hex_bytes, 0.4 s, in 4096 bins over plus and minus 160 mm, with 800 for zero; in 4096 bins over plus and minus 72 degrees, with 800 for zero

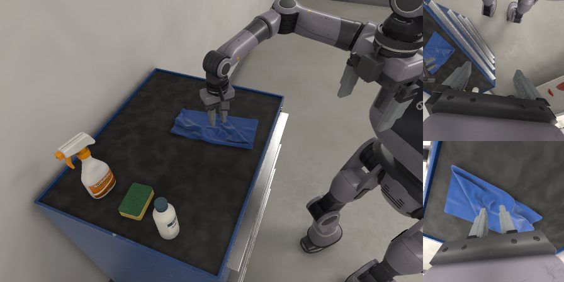R 1 644 663, 0 100 0, -92 0 -40, 28. L 282 368 405, 0 100 0, 39 0 -92, 94. Camera 1595, -2 75 66, 100 3 0

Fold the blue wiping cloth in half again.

8CF7B18447F97FF781B4A800801800800800800000
